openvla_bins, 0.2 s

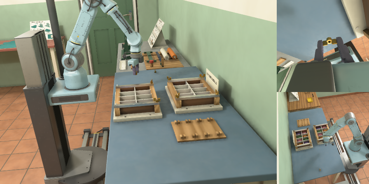R -8 -130 1573, 6 92 39, -42 38 -83, 33. Base. Camera 603, -7 -92 -39

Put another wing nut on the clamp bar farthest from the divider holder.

102 141 102 128 128 128 0 128 128 128
